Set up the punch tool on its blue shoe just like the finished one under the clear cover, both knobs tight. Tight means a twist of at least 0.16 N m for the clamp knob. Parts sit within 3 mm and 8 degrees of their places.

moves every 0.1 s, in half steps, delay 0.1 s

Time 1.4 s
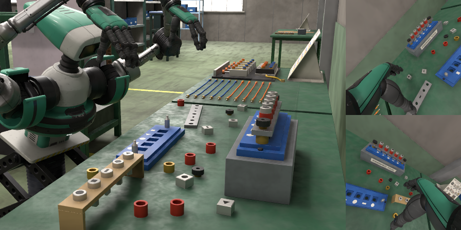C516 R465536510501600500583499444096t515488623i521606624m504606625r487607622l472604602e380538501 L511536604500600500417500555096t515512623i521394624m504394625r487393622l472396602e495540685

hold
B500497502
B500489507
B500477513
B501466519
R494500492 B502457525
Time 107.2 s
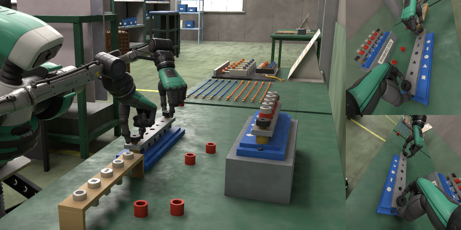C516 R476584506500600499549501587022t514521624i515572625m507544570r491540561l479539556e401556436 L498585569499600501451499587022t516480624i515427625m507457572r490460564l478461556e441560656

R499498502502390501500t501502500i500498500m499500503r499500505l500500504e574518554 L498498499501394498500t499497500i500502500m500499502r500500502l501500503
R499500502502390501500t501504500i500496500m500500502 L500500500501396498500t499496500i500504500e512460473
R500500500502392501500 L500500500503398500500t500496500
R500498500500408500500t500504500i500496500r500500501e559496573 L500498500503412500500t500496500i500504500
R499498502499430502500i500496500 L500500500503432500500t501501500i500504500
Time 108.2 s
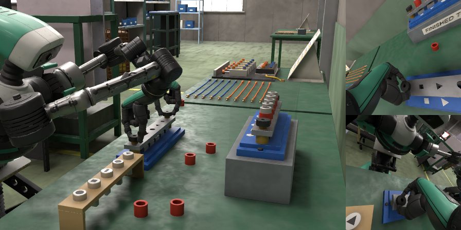C516 R476584506500600500433500574013t515526624i515566625m506543573r490540565l479539559e424561458 L498585569500600500401500487014t515475624i516435624m507456572r490460564l479460558e445547647

Rt502522493m500500497r500500497l501501497 Li503522492m500500497r500500497
R500498500498514499500t502521494m500500497r500500497 L501498498500514500500t503475492i501520492m500500497l501499498
R498498499498540499500t502520494i503481494m500500497l500500498 L501498498500538500500t503476493i500519493m500500497r500500497l500500498
R498500499500568500500t502519495i503482495m500500497r500500497l500500498e461498444 L500498500500566500500t503478493i501517494m500500497l500500498
R500500500500590500500t503517495i503483495m500500497l500500498 L500498500499590502500t502479494i502515495m500500497r500499497l500500498e473540545
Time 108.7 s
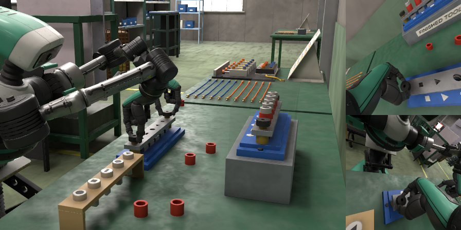C516 R476584506500600499449501586013t514527624i515566625m506544568r490540561l479539555e422561455 L498585569500600500400500505014t515475624i515436624m507456568r490460560l479460555e444549649

R500500500500604500500t503516496i502485496m500500497r500501497l500501498 L500498500497602500500t501481495i502514496m500500497l500499498
R498500499500610500500t503515496i501486496m500500497l500501498 L500498500497606497500t500483495i502513496m500500497r500499498l500499498
R498500499500610500500i501487496r500501498l500501498e424480444 L500498500498608499500t500484496i502512496r500499498l500499498e497522510
R498500499500610500500t504514497i502488497m500501498r500501498 L500498500497608500500t499485497i502512497m500499498
R498500499500610497500t504513497i502488497l500501499 L502496501497606500500i502513496r499499499l500499499
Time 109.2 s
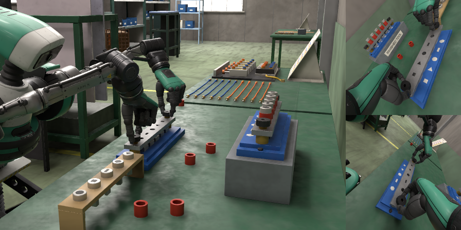C516 R476584506499600499542501591013t514527624i515566625m507544564r490541557l478541552e405558438 L498585569500600501445499584014t517474624i515435625m507456564r490459557l478459552e440558657

R499500502500610497500m500501499r500501499l500501499e458456491 L502496501497606500500t499485496r499499499
R499500502500610500500t503512497i501488497r499501499 L503496500497608500500t498487496i502513496r499498499
R499502502500610500500i501489497r499502499e495440525 L503496500497608500500t497489497i502512497e554492436
R499500502498600499500t502506499i501494499r500501500 L503496500497598500500t498494499i501506499r500499500
R499500502496582499500t501500500i501500500r501499501 L502496501497580500500t500501500i500501500r500501500
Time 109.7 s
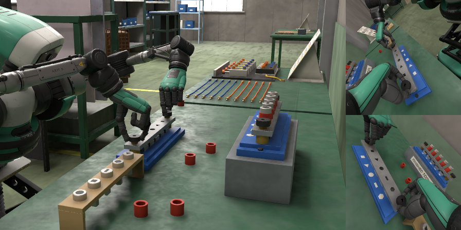C516 R476584506499600501599500514014t514527624i515566625m507545563r490543556l478542551e396546437 L498585569500600501538499592014t517473624i515433625m507455563r490457556l478458551e450559646

Rt500499500i500501500r501499500 Lt500502500i500500499
R499500502498486499500t500499500i500502500r500499500 L500498500500486500500t500503500i500500499r500501500
R499500502500440500500t501498500i500502500e482528472 L498498499502440501500t500503500i501500499e469498547
R499500502502410501500t500498500i500503500 L497498500502410501500t500503500i500499500
R500498500502396501500t500496500i500503500 L499498502500396500500t499504500i500496500m500501504r500501502l501502502
